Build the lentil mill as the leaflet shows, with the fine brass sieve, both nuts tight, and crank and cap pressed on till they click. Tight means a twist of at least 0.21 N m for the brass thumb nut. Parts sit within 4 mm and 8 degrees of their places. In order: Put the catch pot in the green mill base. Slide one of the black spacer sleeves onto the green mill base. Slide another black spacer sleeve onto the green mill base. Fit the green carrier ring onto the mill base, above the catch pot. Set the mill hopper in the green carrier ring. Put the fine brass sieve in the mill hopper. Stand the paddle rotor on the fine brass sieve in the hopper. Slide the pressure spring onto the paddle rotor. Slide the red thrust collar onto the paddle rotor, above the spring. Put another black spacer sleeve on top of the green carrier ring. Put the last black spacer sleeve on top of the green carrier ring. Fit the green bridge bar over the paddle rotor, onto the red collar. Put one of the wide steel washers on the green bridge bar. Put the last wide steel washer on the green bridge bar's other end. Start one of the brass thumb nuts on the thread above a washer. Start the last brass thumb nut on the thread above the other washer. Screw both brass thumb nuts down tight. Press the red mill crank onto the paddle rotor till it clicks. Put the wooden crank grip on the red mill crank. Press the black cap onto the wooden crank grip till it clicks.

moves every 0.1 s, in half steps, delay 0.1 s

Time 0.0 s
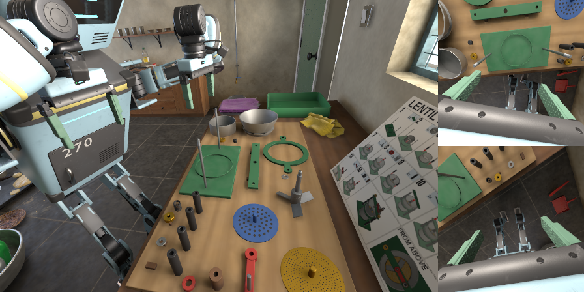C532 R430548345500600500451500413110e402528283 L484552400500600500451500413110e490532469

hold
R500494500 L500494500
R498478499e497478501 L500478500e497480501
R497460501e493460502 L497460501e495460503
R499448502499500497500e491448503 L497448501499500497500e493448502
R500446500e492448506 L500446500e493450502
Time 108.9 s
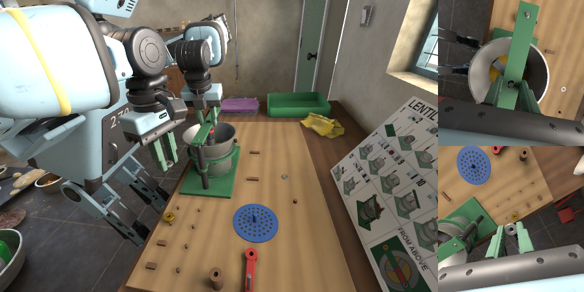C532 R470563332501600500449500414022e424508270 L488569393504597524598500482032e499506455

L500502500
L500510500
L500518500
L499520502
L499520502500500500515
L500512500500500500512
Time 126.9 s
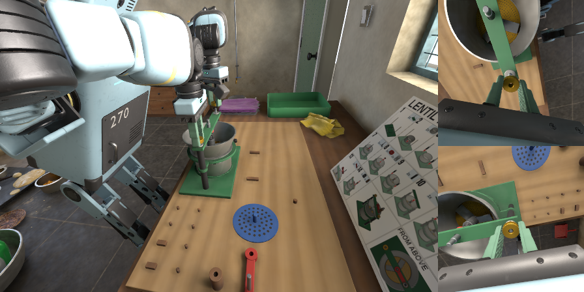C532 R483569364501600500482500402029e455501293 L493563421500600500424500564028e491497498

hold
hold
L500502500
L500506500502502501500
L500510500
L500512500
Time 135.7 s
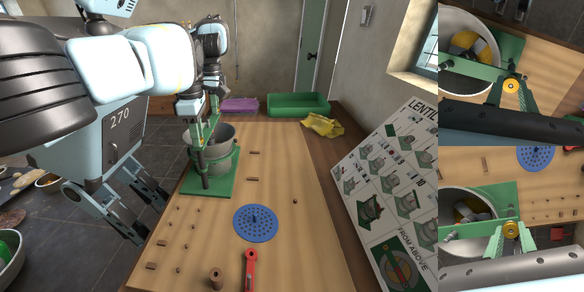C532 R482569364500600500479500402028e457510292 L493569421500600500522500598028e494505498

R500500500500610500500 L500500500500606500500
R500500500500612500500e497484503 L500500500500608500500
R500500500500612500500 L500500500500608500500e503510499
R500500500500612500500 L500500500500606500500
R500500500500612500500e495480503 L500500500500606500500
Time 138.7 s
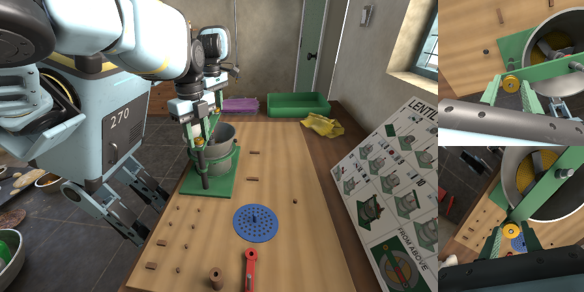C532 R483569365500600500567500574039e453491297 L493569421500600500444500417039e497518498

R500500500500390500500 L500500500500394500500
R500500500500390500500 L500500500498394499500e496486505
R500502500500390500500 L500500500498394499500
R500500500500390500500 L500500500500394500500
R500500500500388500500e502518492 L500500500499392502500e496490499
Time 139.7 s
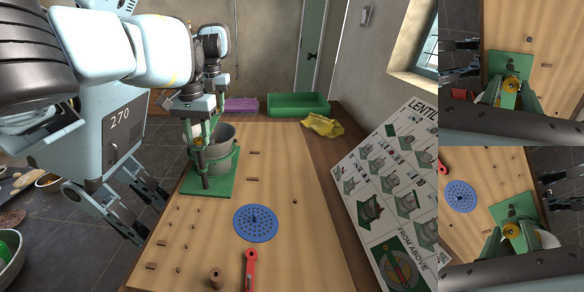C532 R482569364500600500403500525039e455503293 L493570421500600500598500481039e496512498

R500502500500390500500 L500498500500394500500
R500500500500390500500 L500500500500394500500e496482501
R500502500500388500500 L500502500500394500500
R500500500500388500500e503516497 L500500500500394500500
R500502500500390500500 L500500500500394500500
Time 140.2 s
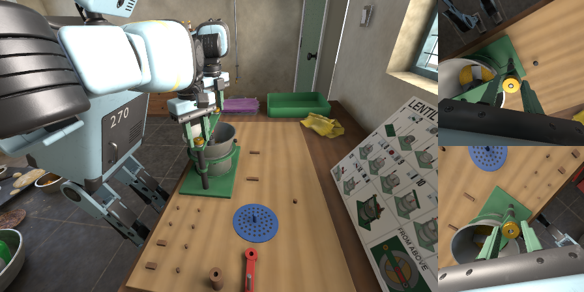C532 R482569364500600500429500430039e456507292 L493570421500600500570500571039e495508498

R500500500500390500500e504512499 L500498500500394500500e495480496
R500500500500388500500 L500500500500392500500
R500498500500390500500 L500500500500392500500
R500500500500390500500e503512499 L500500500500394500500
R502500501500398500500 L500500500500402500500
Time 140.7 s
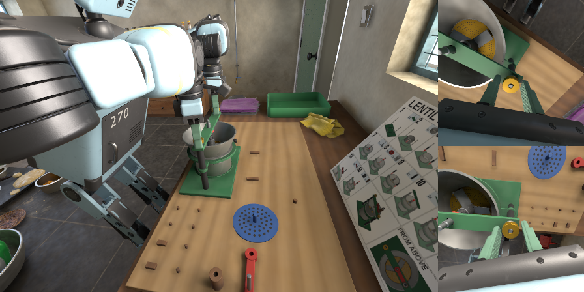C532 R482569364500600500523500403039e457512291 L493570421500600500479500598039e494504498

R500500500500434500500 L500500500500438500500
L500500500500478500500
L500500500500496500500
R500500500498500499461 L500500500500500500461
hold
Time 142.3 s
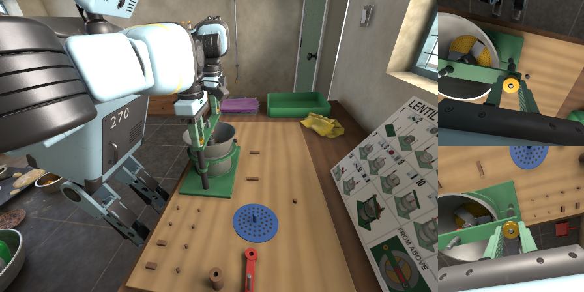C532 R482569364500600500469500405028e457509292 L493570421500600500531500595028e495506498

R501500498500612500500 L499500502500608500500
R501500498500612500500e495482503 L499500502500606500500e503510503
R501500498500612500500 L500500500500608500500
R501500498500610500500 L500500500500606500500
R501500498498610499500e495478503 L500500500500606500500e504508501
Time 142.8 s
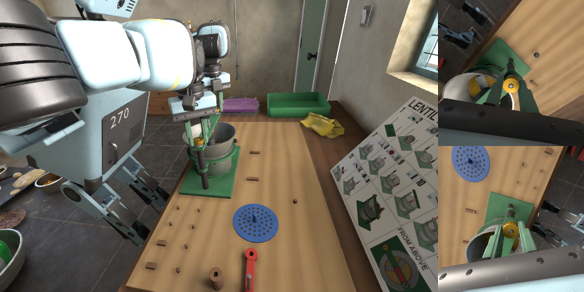C532 R482569364500600500403500478028e456506292 L493570421500600500597500526028e496510498

R501500498498612499500 L500500500500606500500
R501500498498612499500 L500500500500608500500
R501500498500612500500e494480504 L500500500500608500500
R501500498500612500500 L500500500500608500500
R501500498500610500500 L500500500500606500500e501508503
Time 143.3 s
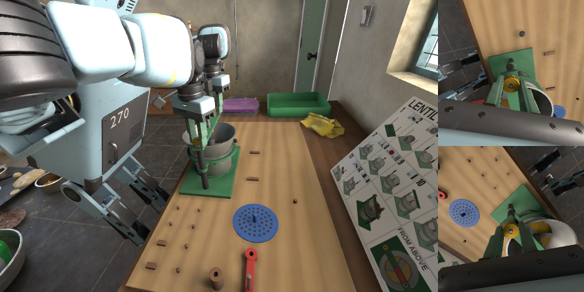C532 R482570365500600500430500572028e455501293 L493570421500600500575500434028e496514498

R501500498500610500500 L500500500500606500500
R501500498500612500500e494472513 L500500500500606500500
R501502498500612500500 L499500502500606500500
R501502498500612500500 L499500502500606500500e501510504
R501502498500610500500 L499500502500606500500
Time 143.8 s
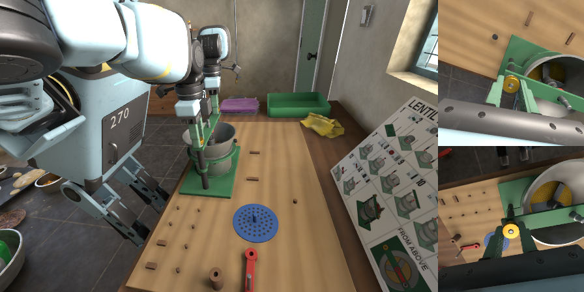C532 R483570365500600500526500597028e453495295 L493570421500600500486500401028e497517498

R501500498500610500500 L499500502500608500500
R500500500500610500500e494474513 L499500502500606500500e502506501
R500500500500612500500 L499500502500606500500
R500500500500604500514 L499500502500600500515
R500500500500566500510 L499500502500564500511
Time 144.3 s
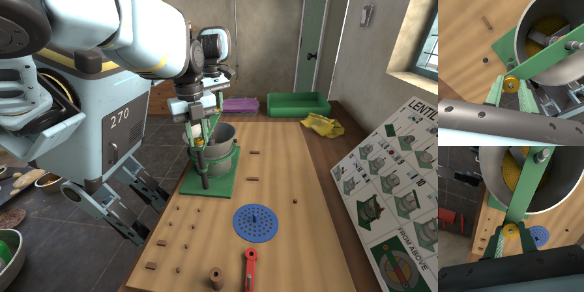C532 R483570365500600500596500528028e452488299 L494570421500600500410500456028e497520498

R500500500500524500500 L499500502500524500500
L500500500
R501500498500492500500 L501500498500492500500
R500500500500454500500e501506496 L501500498500456500500e498490499
R500500500500414500500 L500500500500416500500
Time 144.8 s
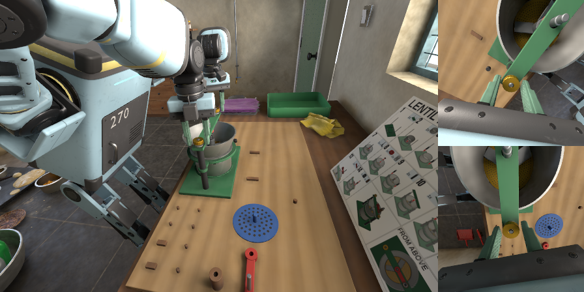C532 R483570364500600500600500501038e452487299 L493570421500600500402500481039e497521498

R500500500500394500500 L500500500500398500500
R500500500500390500500 L500500500500394500500e498486499
R502500501500388500500 L501500498500392500500
R500500500500388500500e505520491 L500500500500392500500
R500500500500388500500 L500500500500394500500
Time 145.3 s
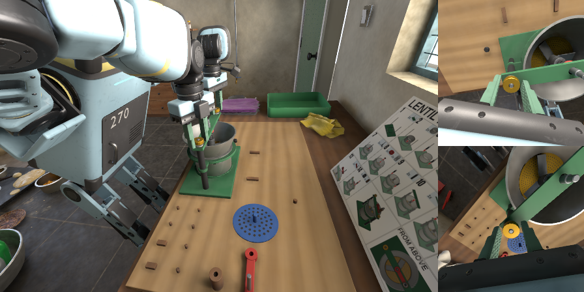C532 R483570365500600500560500580038e453493296 L493570421500600500452500412039e497518498

R499500502500388500500 L500498500498394499500
R500502500500390500500e506522494 L500500500498394499500e498488506
R500500500500390500500 L500500500500394500500
R500500500500390500500 L500500500500394500500
R500500500500388500500e504518495 L500500500500392500500e496486501
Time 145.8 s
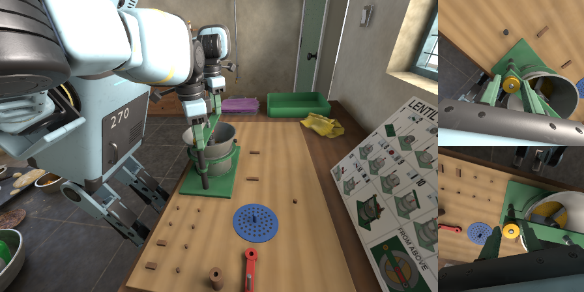C532 R482570365500600500462500593038e455499294 L493570421500600500547500412039e497515498

R500500500500388500500 L500500500500392500500
R500500500500388500500 L500498500500394500500
R500502500500390500500e504516495 L498500499500394500500e500486500
R500500500500390500500 L500500500498394499500
R500500500500390500500 L500500500498394499500
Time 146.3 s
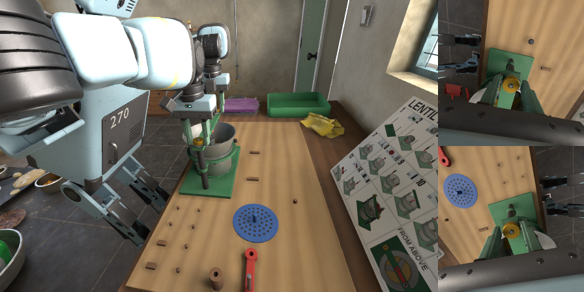C532 R482570364500600500401500515038e456504293 L493570421500600500600500491039e496512498

R500500500500390500500e503516497 L499502502500394500500e496484501
R500500500500390500500 L500500500500394500500
R498500499500390500500 L500498500500394500500
R500502500500388500500e503514497 L500500500500392500500e496484499
R500500500500388500500 L500500500500392500500
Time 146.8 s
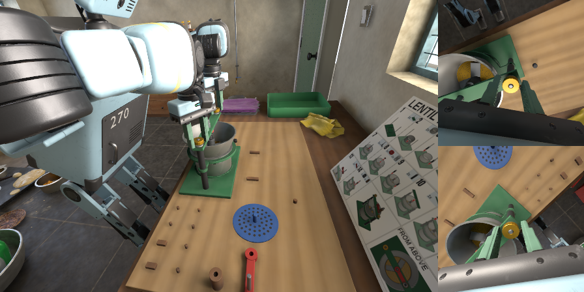C532 R482570364500600500435500424038e457509292 L493570421500600500563500578039e495508498

R500500500500388500500 L500500500500392500500
R500500500500390500500e503510499 L500500500500394500500e496484501
R500500500498388499500 L500500500500394500500
R500500500498390499500 L500500500500394500500
R500500500500390500500e503512499 L500500500500394500500e495480496
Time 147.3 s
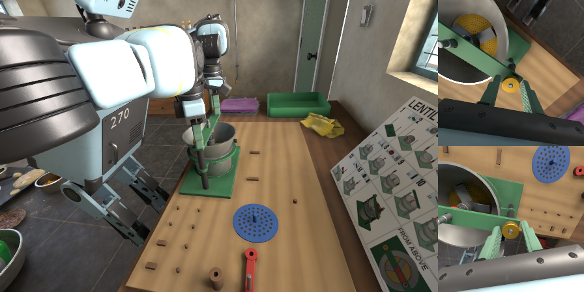C532 R483570364500600500533500405038e457512291 L493570421500600500470500595039e494504497

R501500498500396500500 L500500500500400500500
R500500500500434500500 L500500500500436500500
R500502500500476500500
R502500501500496500500
R500500500500500500462 L500498500500500500461
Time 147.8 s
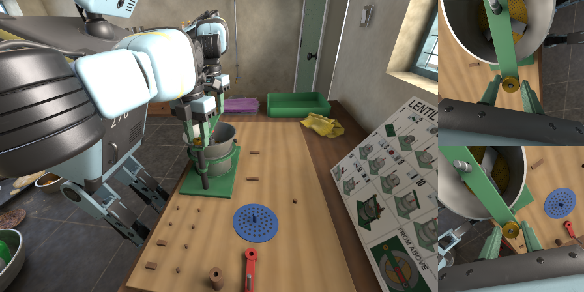C532 R483570364500600500586500449038e458515291 L493570421500600500417500555039e493501497

hold
L500500500
hold
hold
hold
R500500500500546500500 L500500500500544500500
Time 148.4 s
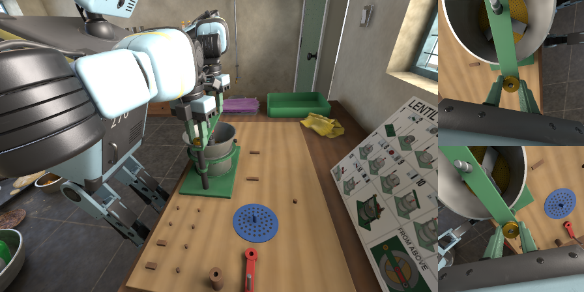C532 R483570364500600500586500449028e458515291 L493570421500600500416500555029e493501497

R500500500500592500500e497484501 L500502500500588500500
R501500498500610500500 L500502500500606500500
R501500498500610500500 L499502502500606500500e503514503
R501500498500612500500 L498500499500608500500
R501500498500612500500e497484501 L498500499500608500500
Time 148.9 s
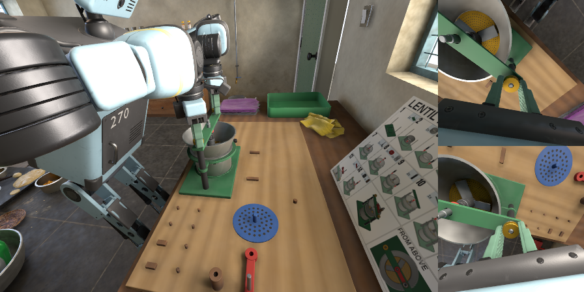C532 R482570364500600500520500402028e457512291 L493570421500600500482500598029e494504497

R501500498500610500500 L497500501500608500500
R501500498500610500500e497484503 L499500502500606500500e503512499
R501500498500612500500 L497500501500606500500
R501500498500612500500e495480503 L497500501500608500500
R501500498500610500500 L499500502500608500500
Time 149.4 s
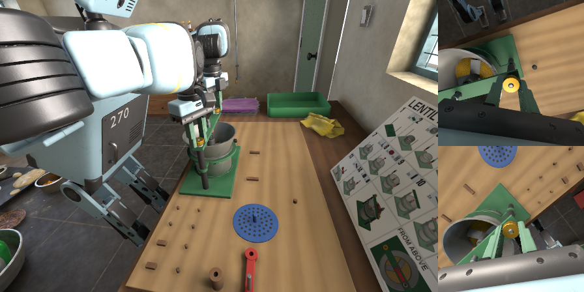C532 R482570364500600500426500432028e457508292 L493570421500600500572500570029e495508498

R501500498500612500500 L499500502501608498500e502510501
R501500498500612500500 L499500502501606498500
R501500498498610499500 L499500502500606500500
R501500498498612499500e496480505 L499500502500608500500e502512501
R501500498500610500500 L499500502501606498500
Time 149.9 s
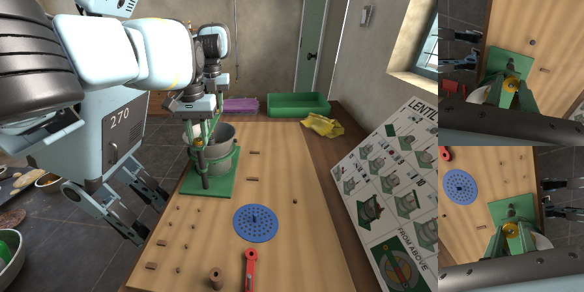C532 R482570365500600500404500529028e456504293 L493570421500600500597500478029e496512498

R501500498500610500500 L499502502501606498500
R501500498500612500500e494478506 L499502502500608500500e499510502
R501500498499612502500 L499500502500608500500
R501500498499612502500 L499500502500608500500
R501500498500610500500e495478509 L499500502500606500500
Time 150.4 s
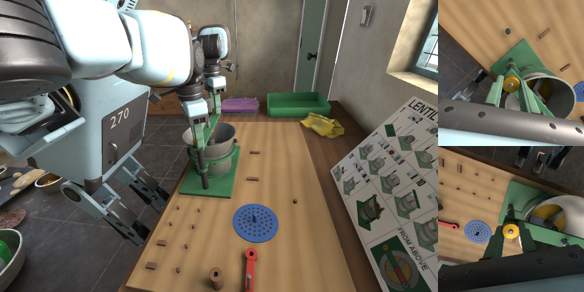C532 R482570365500600500475500597028e455499294 L493570421500600500536500407029e497515498

R501500498500612500500 L499500502500608500500
R501500498500610500500 L499502502500606500500e501510503
R500500500500610500500e494474511 L500502500500606500500
R500500500500610500500 L500502500500608500500
R500500500500610500500 L500502500500608500500
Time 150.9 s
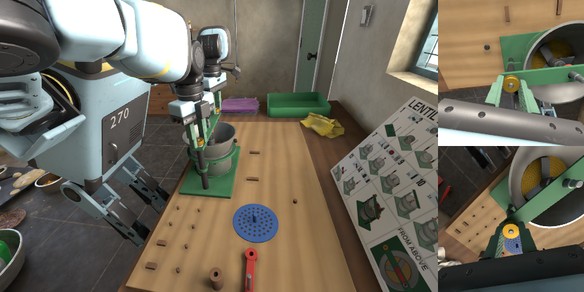C532 R483570365500600500570500572028e453493296 L493570421500600500441500419029e497518498

R500500500500612500500e493474515 L500500500500606500500
R500500500500604500515 L500502500500598500515e501506503
R500500500500564500511 L500500500500562500510
R500500500500524500500 L500500500500524500500
hold
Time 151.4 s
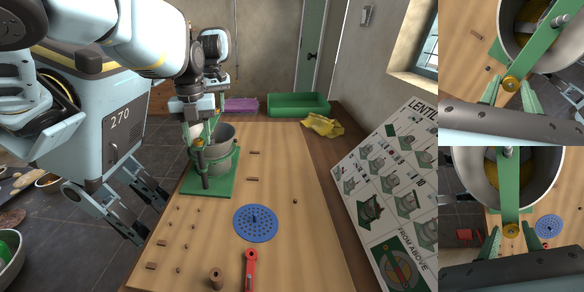C532 R483570365500600500600500499039e452487299 L493570421500600500401500483039e497520498

R500500500500492500500 L500500500500492500500
R500500500500454500500 L500500500500454500500
R500500500500412500500 L500500500500416500500
R500500500500392500500e506524487 L500500500500396500500e497488501
R501500498500388500500 L500500500500394500500
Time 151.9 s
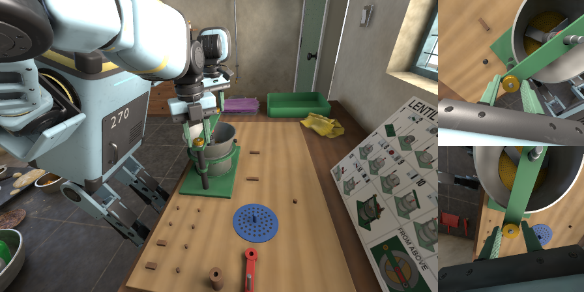C532 R483570365500600500591500541039e452490298 L493570421500600500416500445039e497520498

R500500500500390500500 L500500500500394500500
R500500500500390500500e505522491 L500500500500394500500e497488501
R500500500500388500500 L502500501500392500500
R500500500500388500500 L500498500500394500500
R500502500500390500500e506520494 L500500500500394500500e500488500
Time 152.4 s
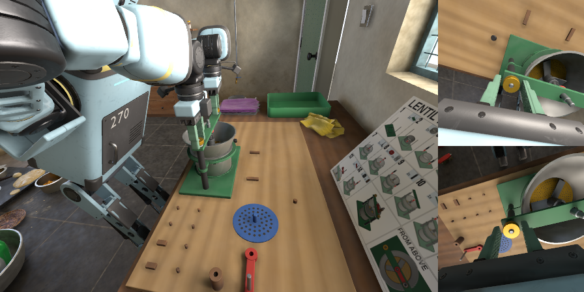C532 R482570364500600500512500599039e454496295 L493570422500600500500500400039e497517498

R500500500500390500500 L501500498500392500500
R500500500500390500500 L500500500500394500500
R500500500500388500500e504516495 L500500500500394500500e497486501
R500500500500390500500 L500500500500394500500
R500500500500390500500 L500500500500394500500
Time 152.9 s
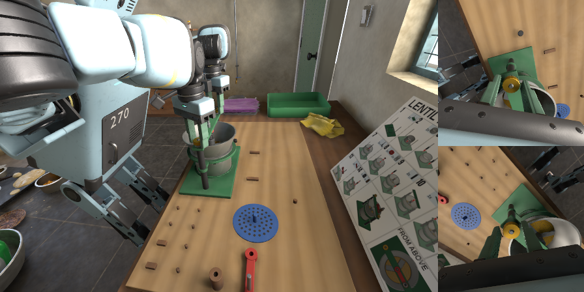C532 R482570364500600500428500569039e455502293 L493570421500600500578500437039e496514498

R500502500500388500500e503518497 L500502500500394500500e496490501
R500500500500388500500 L500500500500392500500
R500500500500390500500 L498498499501394498500
R500500500500390500500e503514497 L500498500501394498500e496482501
R500500500500390500500 L500500500500394500500
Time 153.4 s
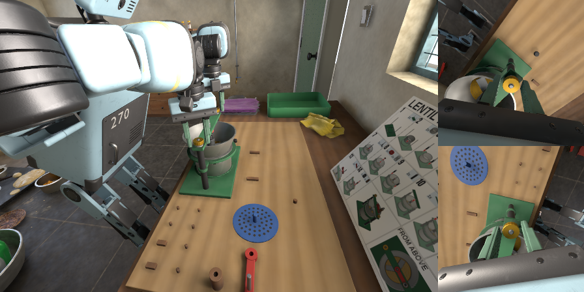C532 R482570364500600500407500464039e456507292 L493570421500600500592500539039e496511498

R500500500500390500500 L500500500498394499500
R499502502499388502500e504514499 L500502500500394500500e496484499
R500500500500390500500 L500500500500394500500
R500498500500388500500 L500500500500392500500
R500500500500390500500e503512499 L500500500500394500500
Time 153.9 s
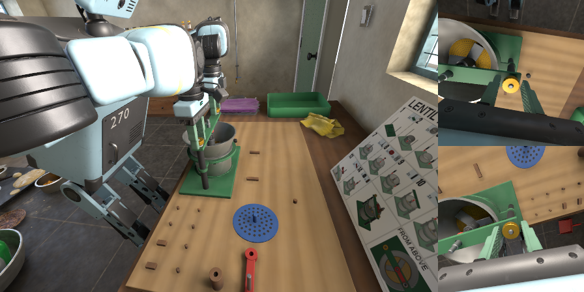C532 R483570364500600500472500404039e457510292 L493570421500600500528500596039e495506498

R500502500500390500500 L500500500500394500500
R500500500500390500500e502508501 L500500500500394500500e495480496
R500500500500388500500 L500500500500394500500
R500500500500396500500 L500498500500400500500
R500502500500434500500 L500500500500436500500
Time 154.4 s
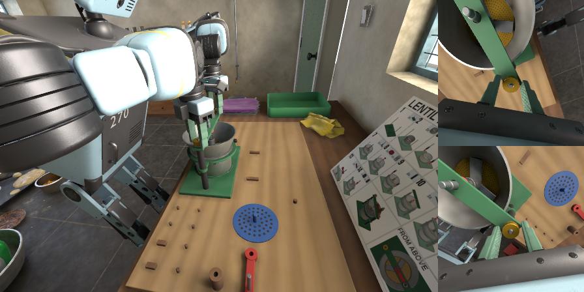C532 R483570364500600500575500433039e458514291 L493570421500600500428500570039e494502497

L500500500
hold
R500500500498500499461 L500500500500500500461
hold
R500500500500500500500
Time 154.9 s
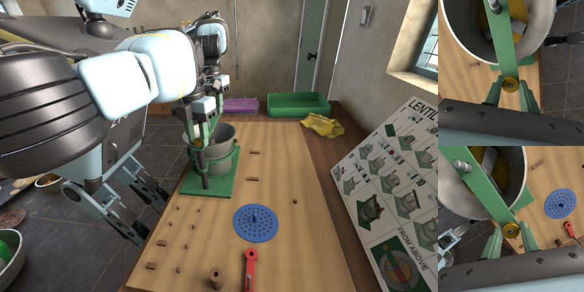C532 R483570364500600500586500449033e458515291 L493570421500600500417500555030e493501497

hold
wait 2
R500498500500546500500e498488499 L497500501499544502500e499502502
R500498500500590500500 L497500501500586500500
R500498500500610500500 L497500501500604500500
R501498498500610500500e496482501 L497500501502604501500
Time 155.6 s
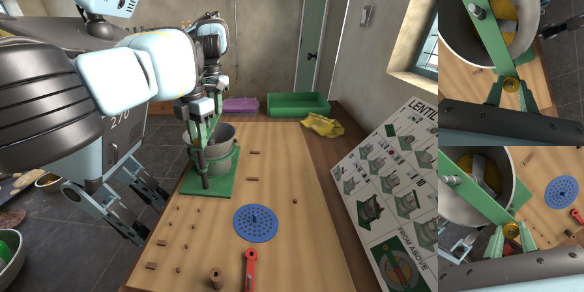C532 R483570364500600500566500425028e458514292 L493570421500600500437500578028e494502497

R501498498500612500500 L497500501502606501500
R501498498501610498500 L498500499500604500500
R500498500501610498500e497486501 L497500501502604501500e504514501
R500498500500612500500 L497500501502606501500
R501498498500610500500 L497500501502606501500
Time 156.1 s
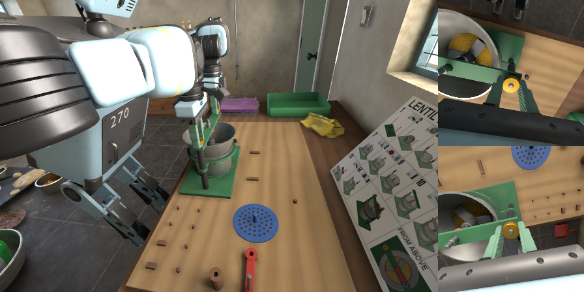C532 R482570364500600500471500404028e457510292 L493570421501600500527500596028e495507498

R501500498500608500500e495482503 L499500502502604501500e504510501
R501500498500610500500 L499500502502604501500
R501500498500612500500 L499500502502604501500
R501498498500610500500e495480503 L499500502502606501500e504512499
R501498498500610500500 L499500502502606501500
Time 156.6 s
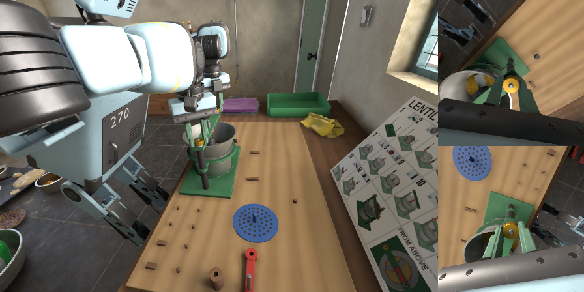C532 R482570364500600500403500474028e456507292 L493570421500600500594500533028e496511498

R501500498498610499500 L499500502500604500500
R501500498498610499500 L499500502500604500500e501512503
R501500498500608500500 L499500502501604498500
R501498498500610500500e494476506 L499500502501604498500
R501498498498612499500 L499500502501604498500e501508496
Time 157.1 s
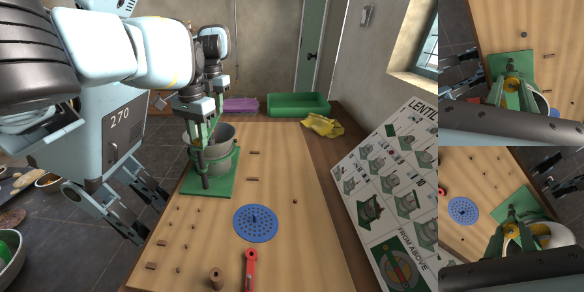C532 R482570365500600500427500568028e456502293 L493570421500600499580500441028e496514498

R501498498498610499500 L499500502501604498500
R501498498500608500500 L500500500500604500500
R501498498500604500500 L500500500500600500500e501508496
R501498498500580500500 L499500502500576500500
R501498498500552500500 L499500502500550500500
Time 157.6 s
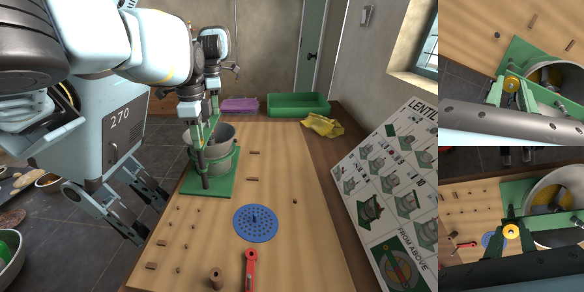C532 R483570365500600500518500598028e454497295 L493570421500600500498500400028e497517498

R501498498500538500500 L499500502500538500500
R501498498500536500500 L499500502500536500500
R501498498500534500500e496488505 L499500502500534500500
R501498498500534500500 L499500502500534500500
R501498498500536500500 L499500502500534500500
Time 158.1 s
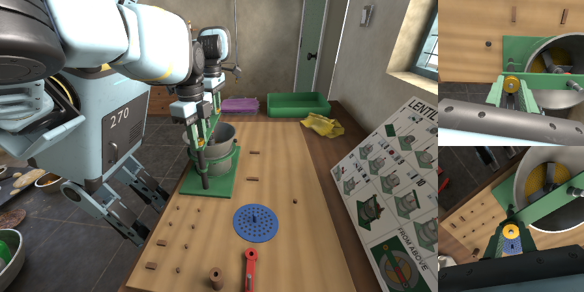C532 R483570365500600500555500584028e454495296 L493570421500600500460500408028e497518498

R501498498500536500500 L499500502500536500500
R501498498500536500500 L497500501500536500500
R501498498498534499500 L499500502500534500500e499496496
R500498500498526499500 L500500500500526500500
R500498500500518500500 L500500500500518500500
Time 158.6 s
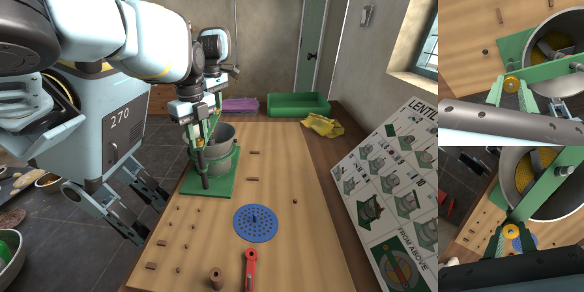C532 R483570365500600500578500562028e453493296 L493570421500600499434500425028e497519498

R500498500500514500500 L500500500500514500500
R500498500500514500500 L498500499500512500500
R500500500500498500500 L500500500500498500500
hold
hold
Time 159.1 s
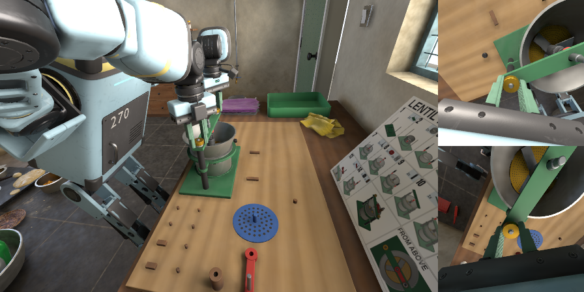C532 R483570365500600500584500554028e453493297 L493570421500600500427500432028e497519498

hold
hold
L500500500500506500500
L500500500500516500500
L500500500500524500500
L500500500500526500500
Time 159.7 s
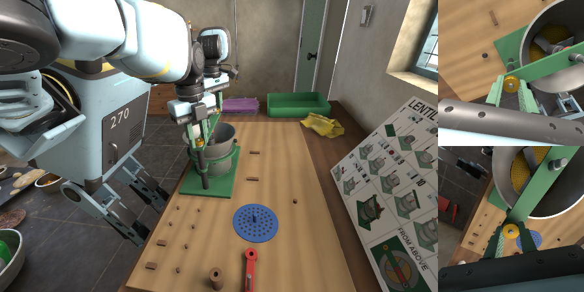C532 R483570365500600500583500556028e453493297 L493570421500600500425500434028e497519498

L500500500500520500500
L500500500500514500500
L500500500500512500500
L500500500500512500500
L500500500500512500500
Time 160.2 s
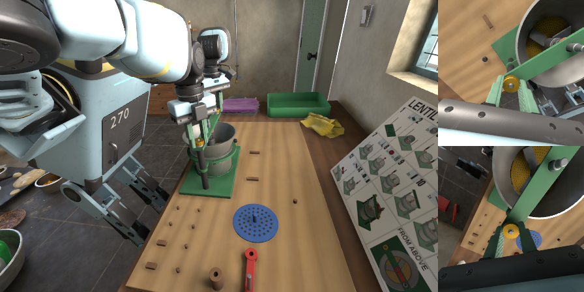C532 R483570365500600500583500556028e453493297 L493570421500600500416500445028e497520498

L500500500500510500500
L500500500500510500500
L500500500500512500500
L500500500500512500500
L500500500500498500500
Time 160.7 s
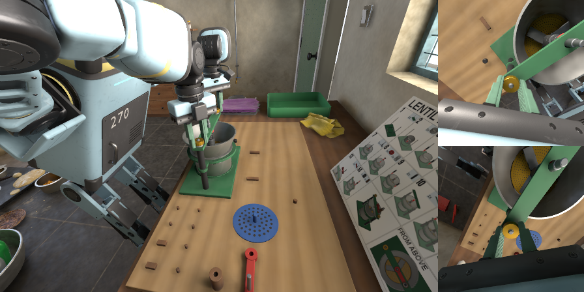C532 R483570365500600500583500556028e453493297 L493570421500600500413500451028e497520498

hold
hold
hold
hold
R500500500500500500515 L500500500500498500514
R500500500500500500511 L500500500500498500511
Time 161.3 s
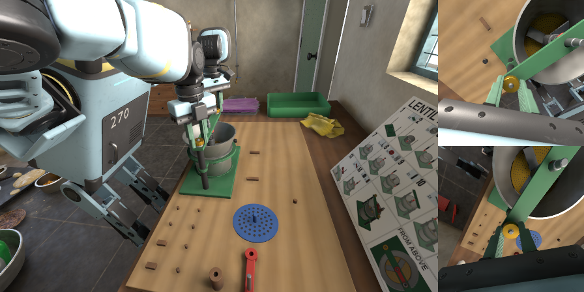C532 R483570365500600500583500556028e453493297 L493570421500600500413500451028e497520498

hold
hold
R500496500 L500496500
R501488498 L500486500
R502484492 L504476506
R510498482500502500500 L514472515500498500500
